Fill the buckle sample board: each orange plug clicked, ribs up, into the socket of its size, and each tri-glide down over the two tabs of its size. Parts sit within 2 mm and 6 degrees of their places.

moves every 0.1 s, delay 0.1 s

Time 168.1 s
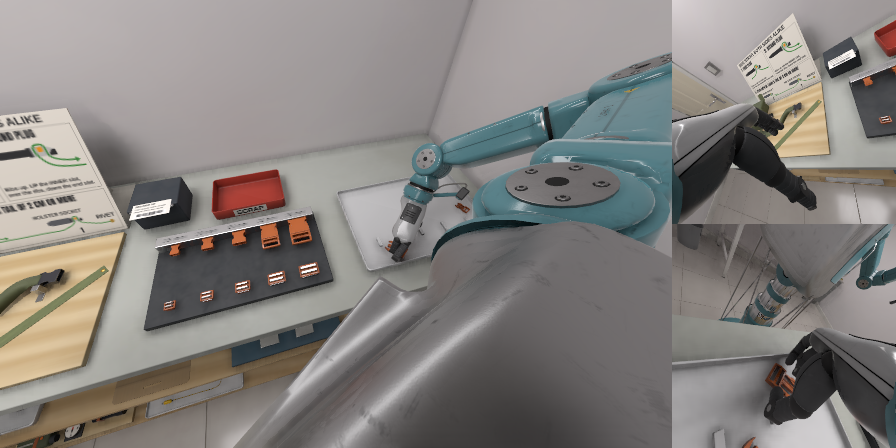C551 R539627332500600500446500416022t516520608i517571607m506543573e595534326 L385574255500600500575500434096t515512623i521394624m504394625e393575187 E451552

hold
R500501500500501500500
R500503500
R500505500500501500500
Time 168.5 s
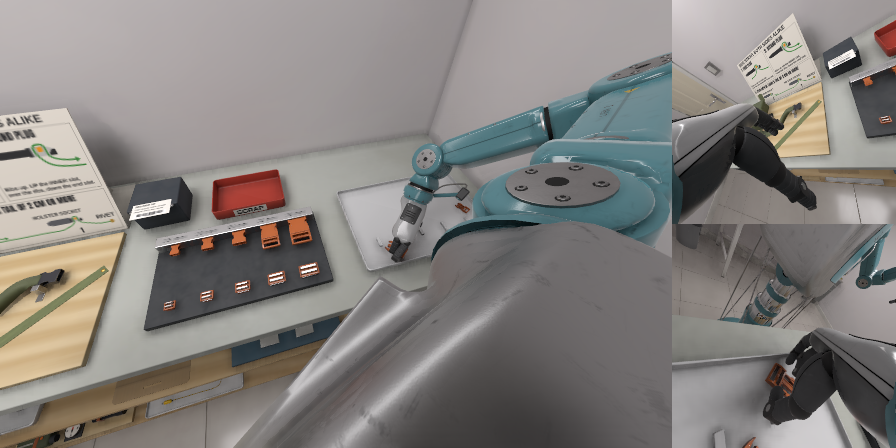C551 R539628331500600500446500416025t517519606i517574607m506543574e594534326 L385574255500600500575500434096t515512623i521394624m504394625e393575187 E451552

R500505500500501500500
R500505499500502500500
R500505499
R500505500500501500500
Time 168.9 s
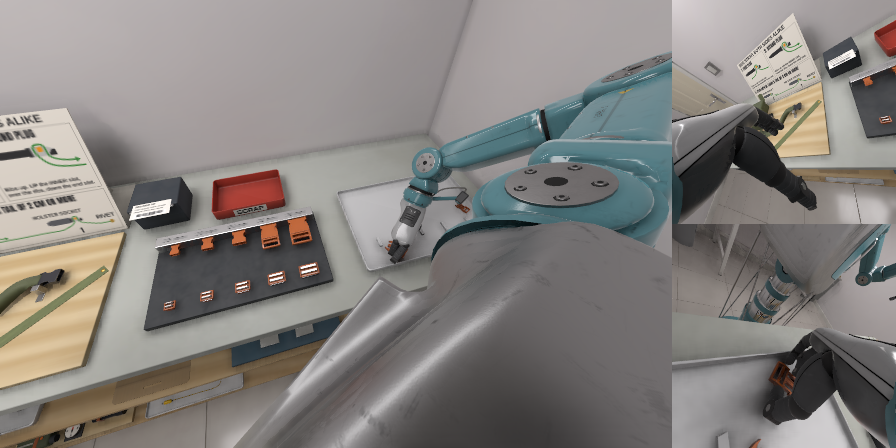C551 R538630331499600500444500417024t517519606i516574607m506543574e594534327 L385574255500600500575500434096t515512623i521394624m504394625e393575187 E451552

R500505499
Ri500501501
R500503499500500500500
Ri500502501
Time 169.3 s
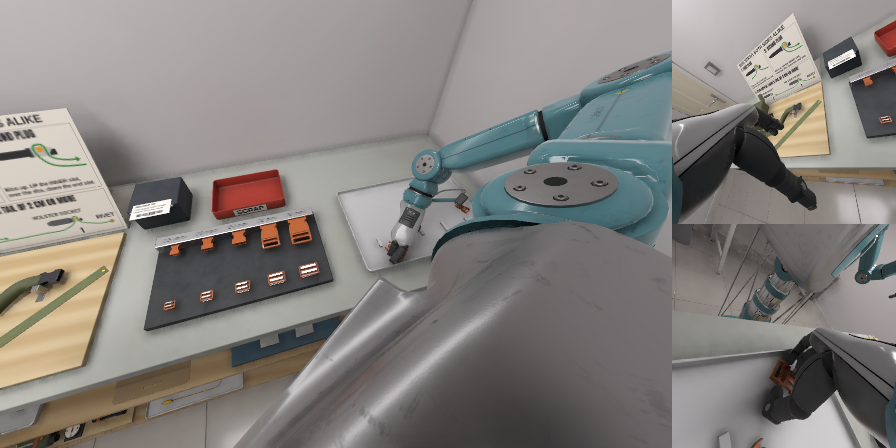C551 R538631331499600500443499418024t518519606i516573607m506543574e594535327 L385574255500600500575500434096t515512623i521394624m504394625e393575187 E451552

Rt499500500
hold
Rt498501500i500503500
hold
Rt498502500i500498500
Rt499504500i500496500
hold
Ri500496500
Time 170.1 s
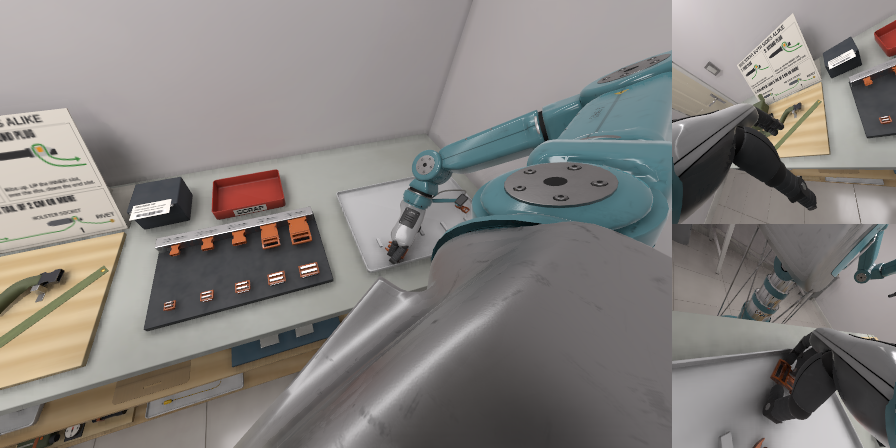C551 R538631331500600500442499418021t517521606i517571607m506543574e594535327 L385574255500600500575500434096t515512623i521394624m504394625e393575187 E451552

Rt499504500i500496501
Ri501496501
Rt499499500i500500501
R500501501t499501499i500499499m500500498
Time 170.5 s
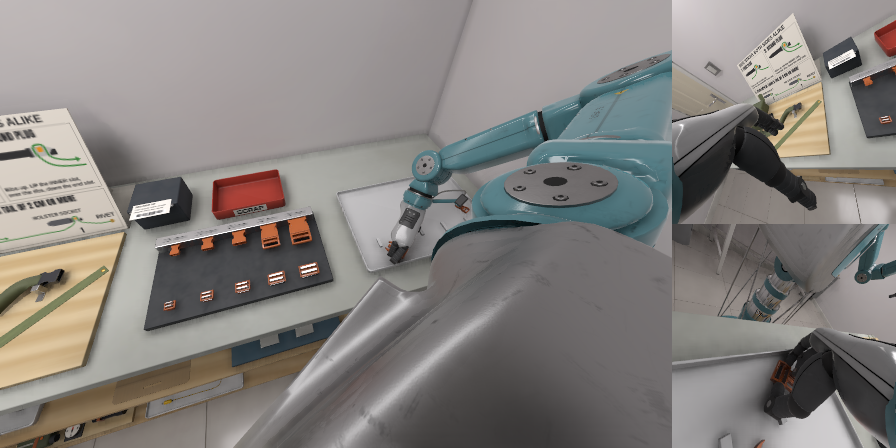C551 R538631331500600500443499418017t517523606i517568607m506543574e594535327 L385574255500600500575500434096t515512623i521394624m504394625e393575187 E451552

R500499501t499503499i500497499m500500497
R500496501m500500497
R500493500t500504499i501496499m500500497
R500492499t500502499m500500497
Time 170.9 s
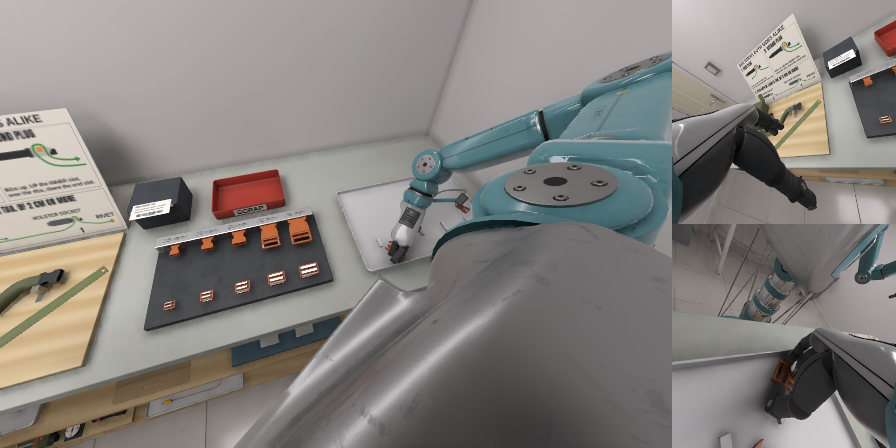C551 R538630331499600500443500418017t517524606i517568607m506543572e594534326 L385574255500600500575500434096t515512623i521394624m504394625e393575187 E451552

R499491500t500501500i500497500m500500497
R497491501m500500497
Ri500497499
hold
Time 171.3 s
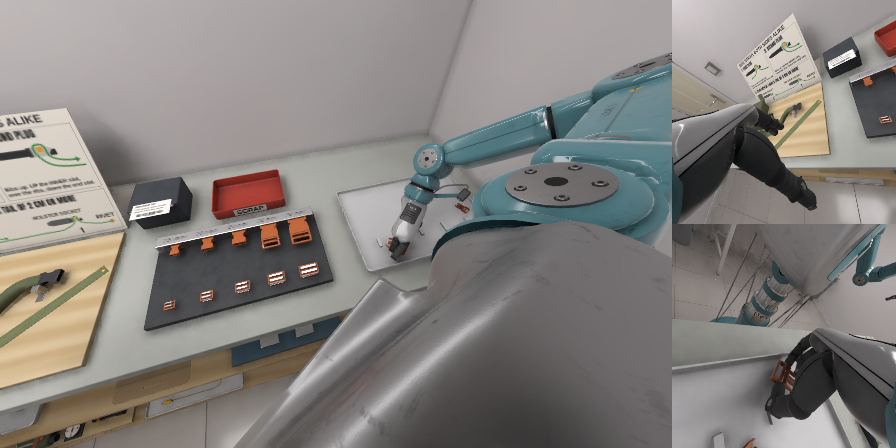C551 R538626331499600500443500418017t517524607i517568608m506543568e595533325 L385574255500600500575500434096t515512623i521394624m504394625e393575187 E451552

R500500500
hold
R499499500
R494496501500502500500
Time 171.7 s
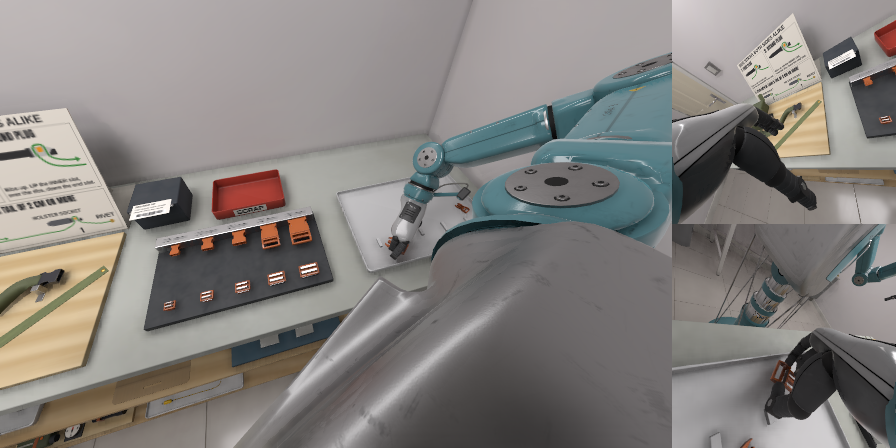C551 R538626331500600500443500418017t517524607i517568608m506543567e595533325 L385574255500600500575500434096t515512623i521394624m504394625e393575187 E451552

R488493501500504500500
R479490500500506500500
R470489499501508500500
R462491497501511501500
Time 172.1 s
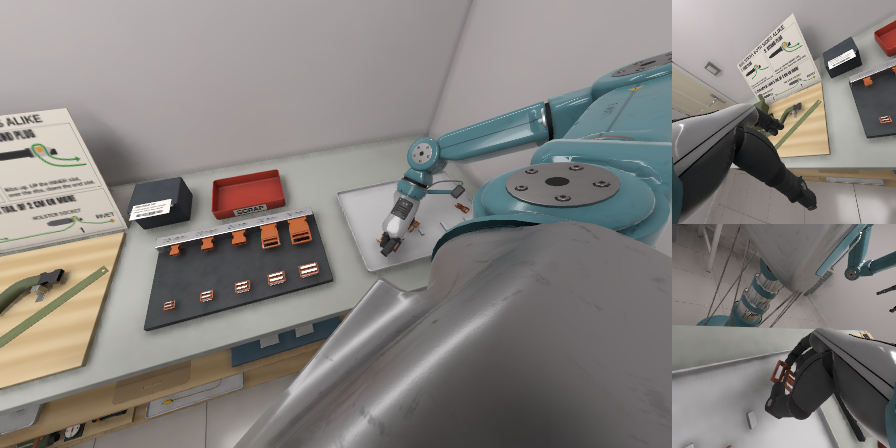C551 R529622331500600500436500423017t517524607i517568608m506543567e594534327 L385574255500600500575500434096t515512623i521394624m504394625e393575187 E451552

R458494495500514501500
R456496496500515501500
R455497497501515501500
R455498497501515501500t501502499i501496498
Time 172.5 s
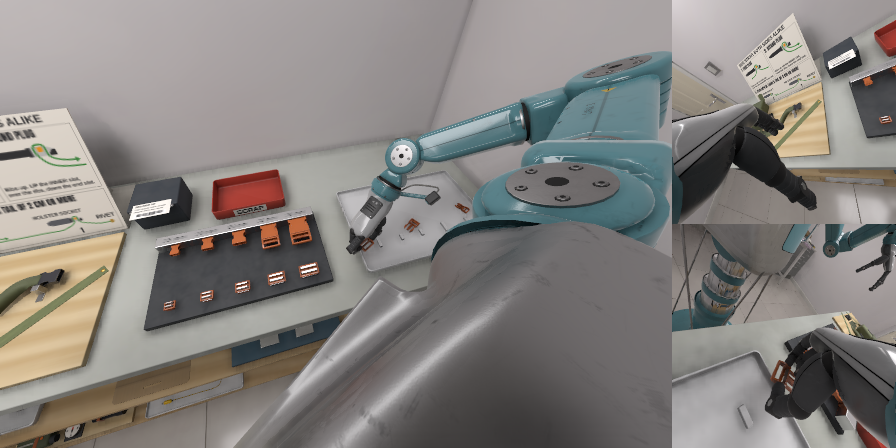C551 R510620330499600502421500438017t517524607i517568608m506543567e588537333 L385574255500600500575500434096t515512623i521394624m504394625e393575187 E451552

R455498497501515502500m500501499
R455499496500515502500t501503499m500501498
R456500496500514501500t500503499i501495499
R456500494501511501500m500500497
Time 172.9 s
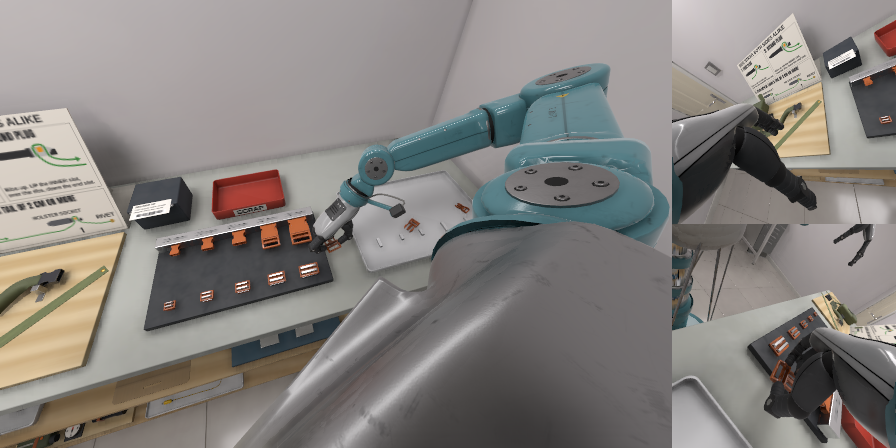C551 R491620329498600502410500456017t518524607i517568607m506544566e577543340 L385574255500600500575500434096t515512623i521394624m504394625e393575187 E451552

R456500493501509501500e465511517
R456500492500507501500m500501498
R455501492500506501500
R455502492500507501500
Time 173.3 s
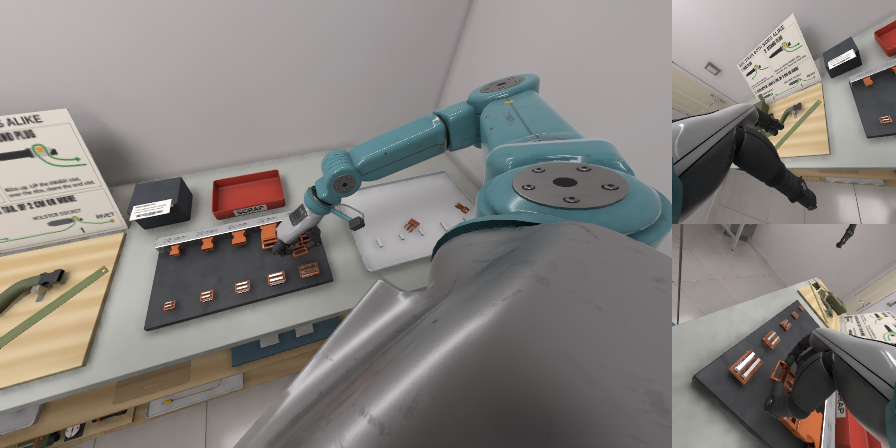C551 R471620325498600503406499466017t518524607i518568608m506545563e561549347 L385574255500600500575500434096t515512623i521394624m504394625e393575187 E451552

R456503492501507500500
R458502492501506500500
R460501493500506501500
R463503496
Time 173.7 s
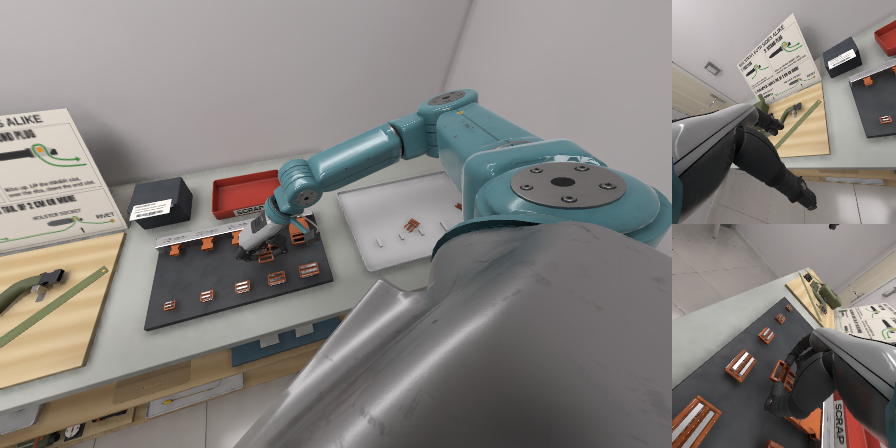C551 R453621322498600504403499475017t518524607i518568608m506545563e543555349 L385574255500600500575500434096t515512623i521394624m504394625e393575187 E451552

R467506498
R476508500
R487509502
R495506502i500496498
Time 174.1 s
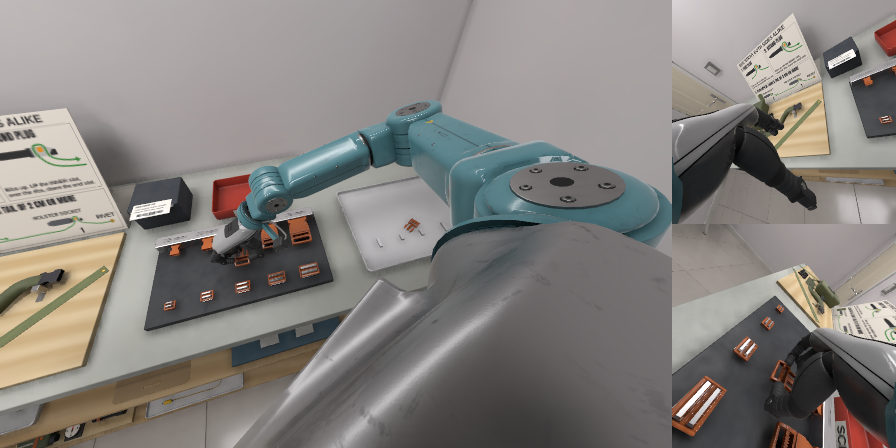C551 R442624322498600504403499476017t518524607i518568608m506545563e533558348 L385574255500600500575500434096t515512623i521394624m504394625e393575187 E451552

R499502501t499501499i500497498m500499501
Ri500498499m500499503
hold
Rm500499503
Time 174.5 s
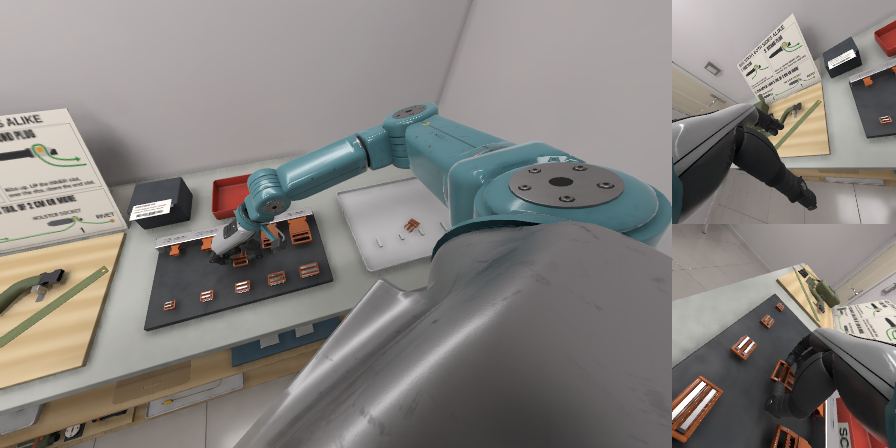C551 R442625322497600504403498476017t518524606i517568608m506544565e533559348 L385574255500600500575500434096t515512623i521394624m504394625e393575187 E451552

hold
hold
R499500501
R497500503e496496501
R497500504
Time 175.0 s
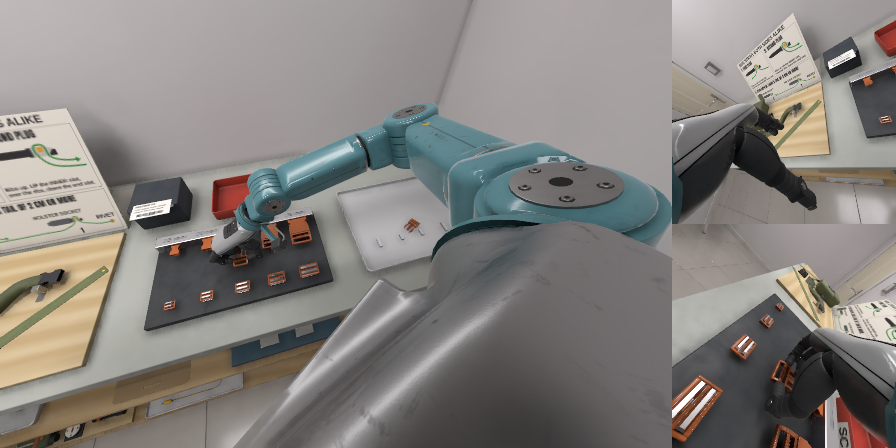C551 R441625323497600504403498476017t517524606i517568608m506543567e532558348 L385574255500600500575500434096t515512623i521394624m504394625e393575187 E451552

R498500504
R498501505
R498500506
R499500506
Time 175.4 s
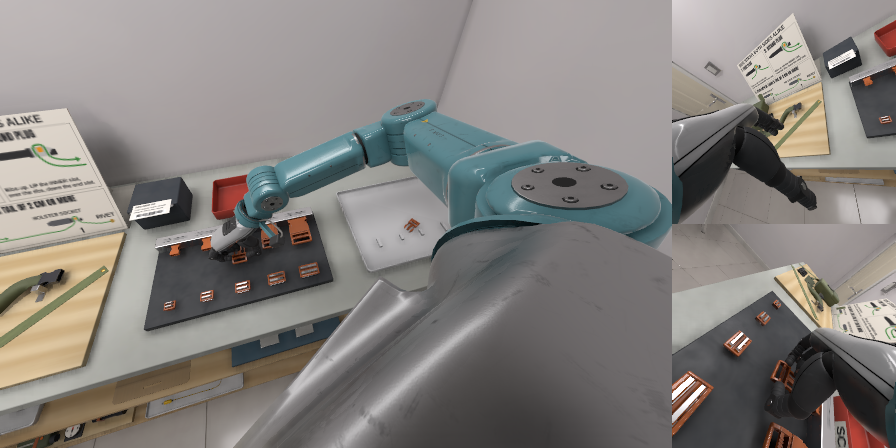C551 R440625325497600504403498476017t518524606i517568608m506543567e531557348 L385574255500600500575500434096t515512623i521394624m504394625e393575187 E451552

R499500507
hold
Rt500501500i500497499m500500501
Rt500502500i500498500
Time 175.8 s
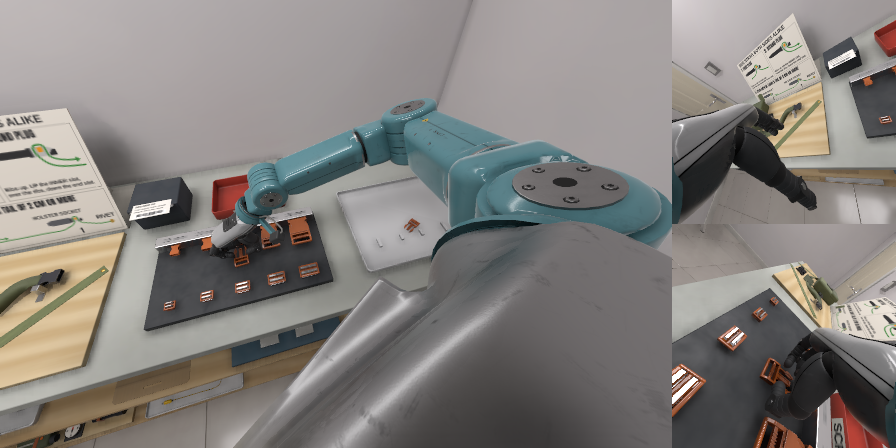C551 R440625326497600504403498476015t517525606i517566607m506543567e531557348 L385574255500600500575500434096t515512623i521394624m504394625e393575187 E451552

Ri500498500
Rt500504500i500497501m500500507
Rt500505500i500496501
Ri500496501
Rt500503500i500495500
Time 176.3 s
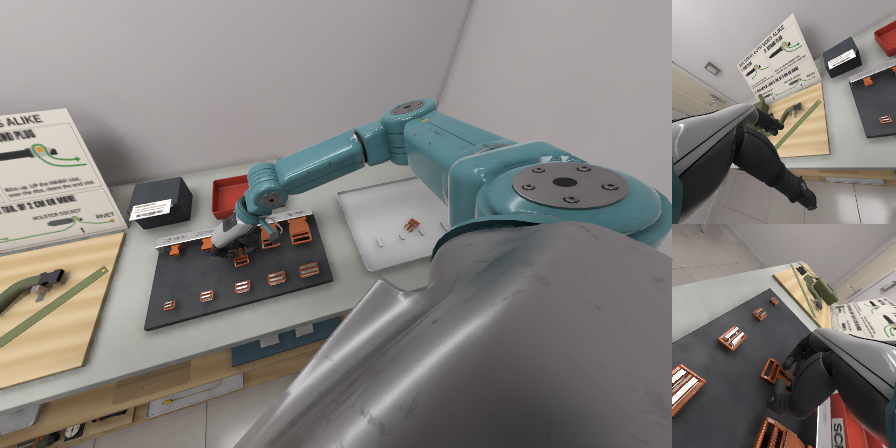C551 R440625326497600504403498476008t517530606i518562608m506543574e531557348 L385574255500600500575500434096t515512623i521394624m504394625e393575187 E451552

Rt501503500i501495500
Ri501494499
Rt500503500i501495500
Rt500503500i501495500
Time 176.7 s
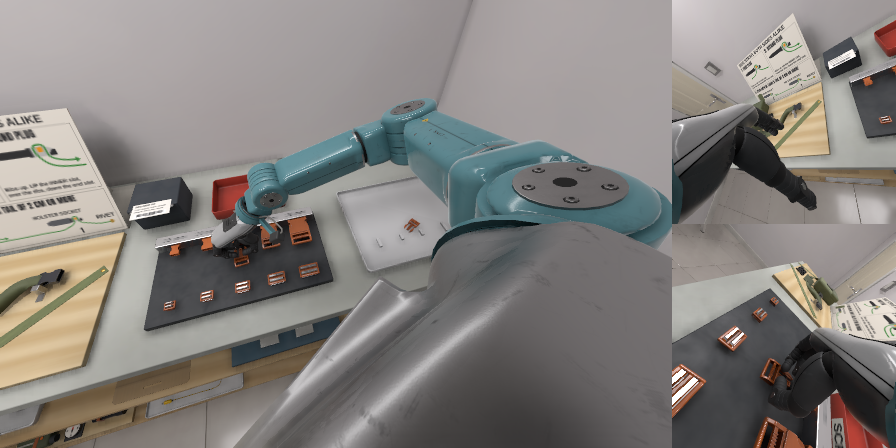C551 R440625326497600504403498476002t518533606i519556608m506543574e531557348 L385574255500600500575500434096t515512623i521394624m504394625e393575187 E451552

Rt499503500i500495500
Rt500503500
R500499500t500498500i499508500
R500497500500499500500t500491502i498515500
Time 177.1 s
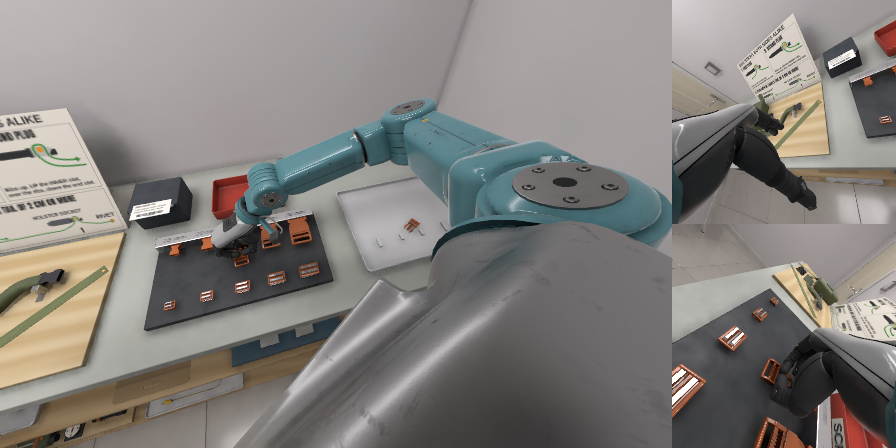C551 R440625326497600504403498476000t518536606i519552608m506543574e531557348 L385574255500600500575500434096t515512623i521394624m504394625e393575187 E451552

R500494499t499486501i498519500
R501490496499498500500t499486501i498516500
R501488494498497499500t499490500
R501487494498496499500t499495499
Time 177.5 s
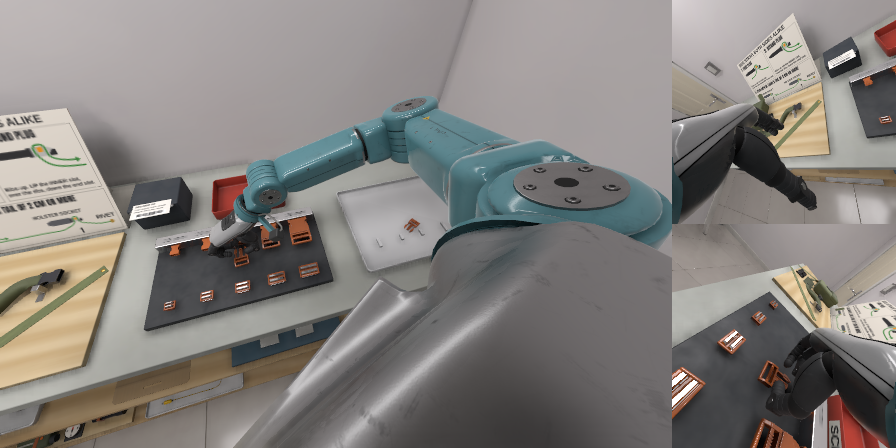C551 R440622325497600503404498474020t517522608i517572608m506543575e532555349 L385574255500600500575500434096t515512623i521394624m504394625e393575187 E451552

R501488495498495500500
R501491497498496500500
R501494498498498500500
R501497499499499500500
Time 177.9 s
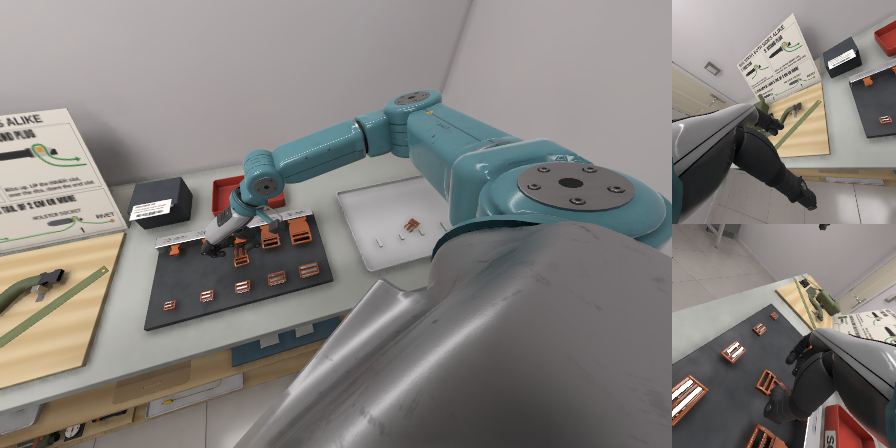C551 R441617323498600500405498468025t516519607i516575608m506543575e532553349 L385574255500600500575500434096t515512623i521394624m504394625e393575187 E451552

hold
R500500500
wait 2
Rt501497506i499504507
Rt503488514i498515515
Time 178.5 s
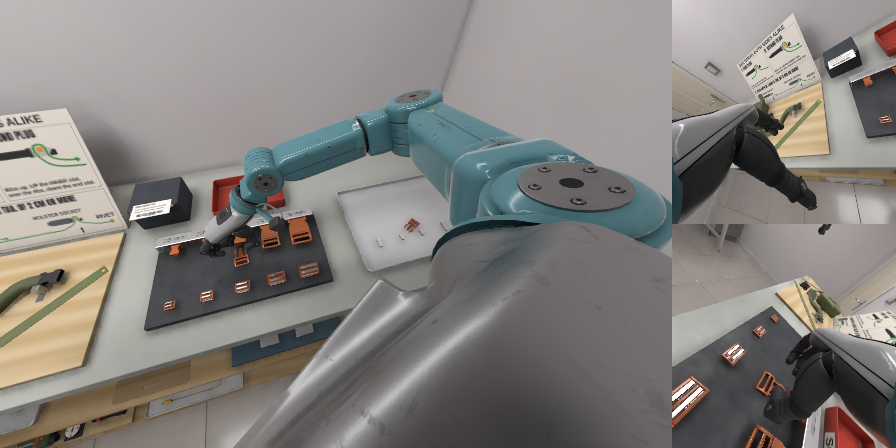C551 R441617323498600499405498468026t516519608i516576610m506543575e532553349 L385574255500600500575500434096t515512623i521394624m504394625e393575187 E451552

Rt501478517i499525515
Rt498474511i500524508
Rt497480503
Ri501505499
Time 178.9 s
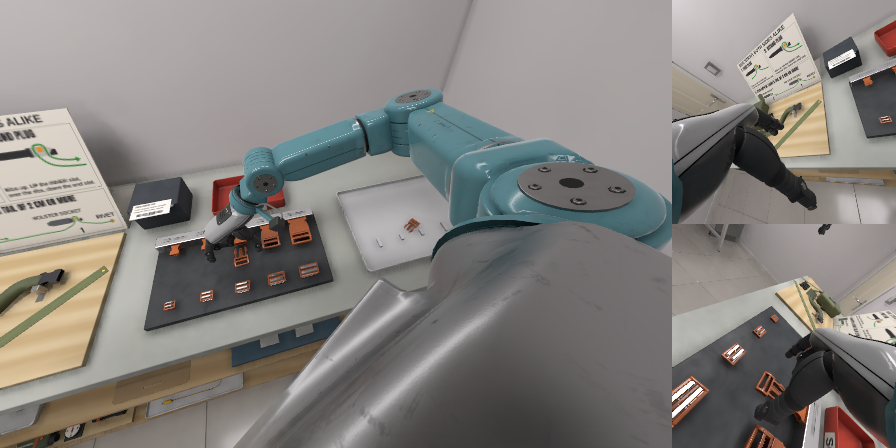C551 R441617323498600499405498468067t516492624i515604624m506543575e532553349 L385574255500600500575500434096t515512623i521394624m504394625e393575187 E451552

hold
Ri500501500
Rt500504501i500499500
Rt500511501i500493500
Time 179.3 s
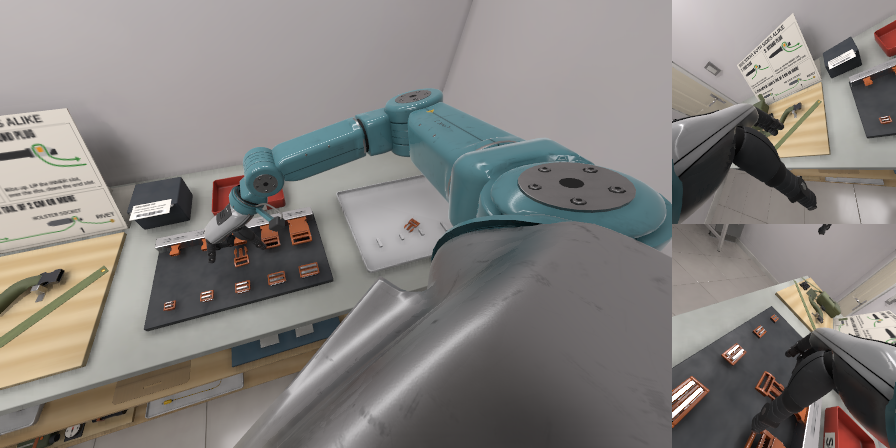C551 R441617323498600499405498468069t515489623i515603624m506543575e532553349 L385574255500600500575500434096t515512623i521394624m504394625e393575187 E451552

R500501500t500516501i500487501
Rt500513500i500486500
Rt500511500i500487500
Rt500512500i500488500
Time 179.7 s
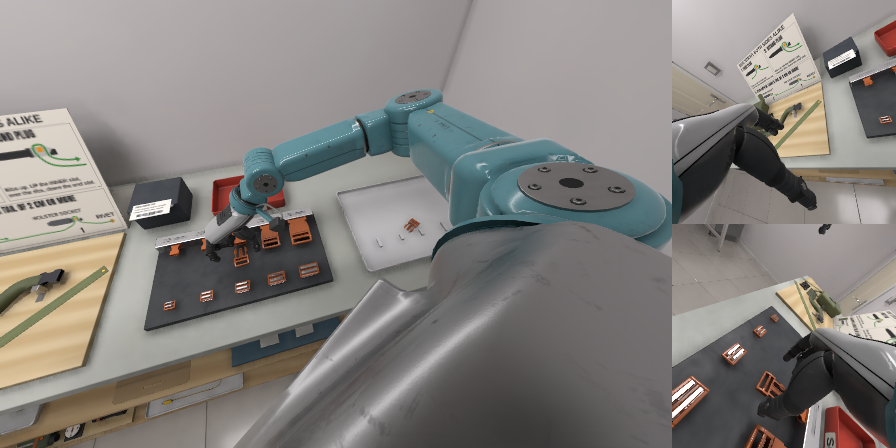C551 R441617323498600499405498468045t516506624i515587625m506543575e532553349 L385574255500600500575500434096t515512623i521394624m504394625e393575187 E451552

Rt500504500i500496500
Rt500514499i500488499m500500498
Rt500501500i500497500m500500499
Rt500503500i500495500m501500500
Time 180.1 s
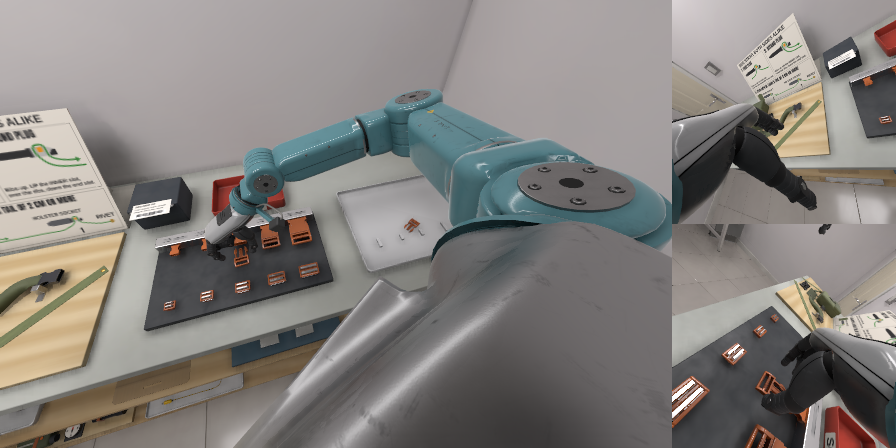C551 R441617323498600499405498468028t515517624i515576625m506544573e532553349 L385574255500600500575500434096t515512623i521394624m504394625e393575187 E451552

Rt500503500i500495500m500500501
Rt501519497i502481497m500500498
Rt500502500i500501500m500500501
Ri499506501m500500501
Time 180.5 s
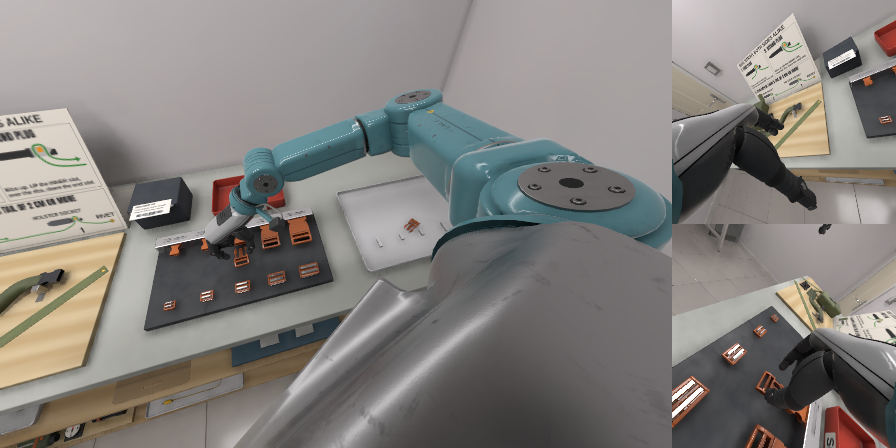C551 R441617323498600499405498468013t516526623i516565624m506543573e532553349 L385574255500600500575500434096t515512623i521394624m504394625e393575187 E451552

hold
hold
hold
R500501500
R501502500
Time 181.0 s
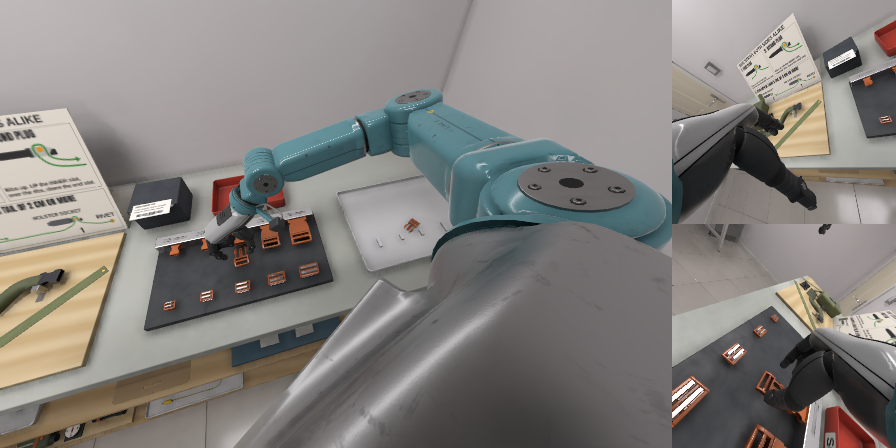C551 R441617323498600499405498468026t515518624i515575626m506543574e532553349 L385574255500600500575500434096t515512623i521394624m504394625e393575187 E451552

R501503500
R501503499
R500504499
R500504500
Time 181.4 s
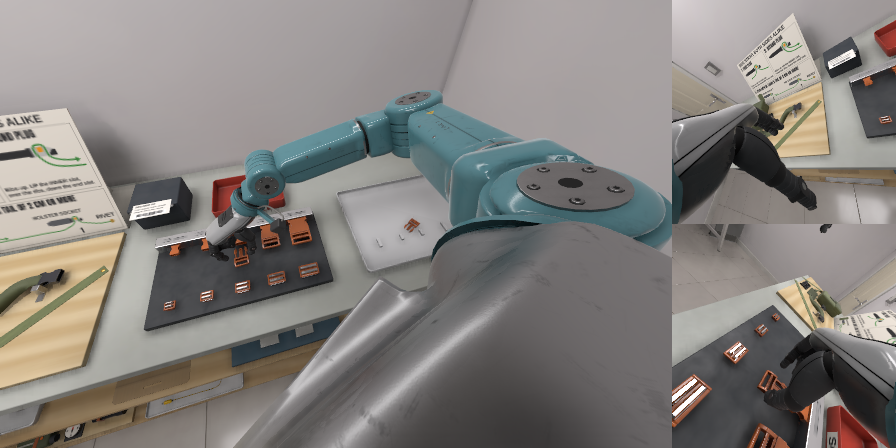C551 R441618323498600499405498468026t515518624i515575626m506543574e532554349 L385574255500600500575500434096t515512623i521394624m504394625e393575187 E451552

R500504500
R500504500
R500504500
R500503500
